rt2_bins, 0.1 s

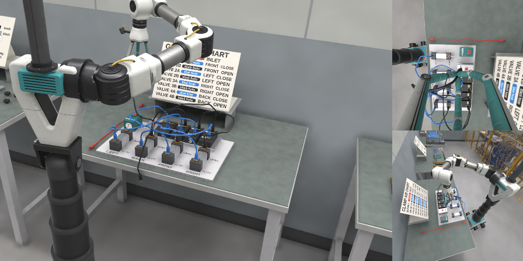R 553 -108 1182, 2 7 -100, 78 -62 -3, 2, tips 0 -8 200, 6 2 199, -6 5 200. Base. Camera -1025 -635 1803, 86 14 -48, 18 -98 5

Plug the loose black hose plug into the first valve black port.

0 128 127 128 128 128 128 255 128 128 128 128 128 128 128 128 128 128 128 128
